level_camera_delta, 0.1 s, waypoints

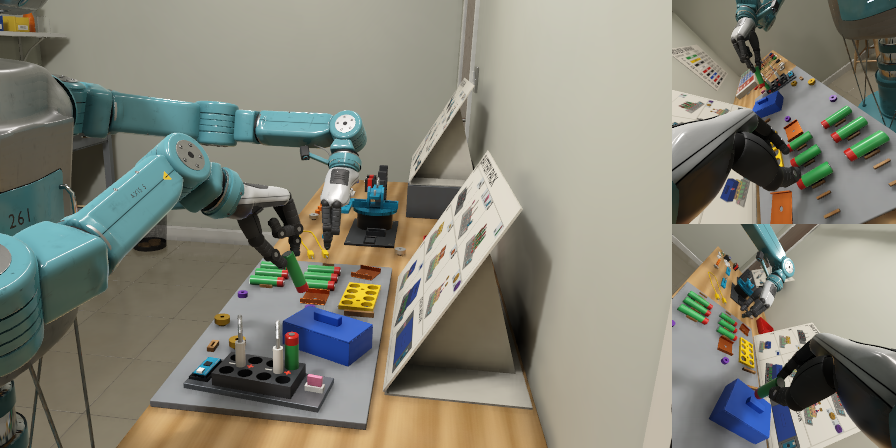R -64 286 811, 38 91 15, 60 -37 71, 5, tips 15 33 124, 15 61 125, 7 45 63. L -7 355 1097, -8 100 -2, 4 2 100, 13, tips 15 -27 124, 15 -66 125, 6 -44 74. Camera 442, 1 28 96, 100 -2 0

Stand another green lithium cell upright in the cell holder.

R495502445490506526495t501513496i502489496m500500500 L493520516502511491501t500500500i500500501m500500500
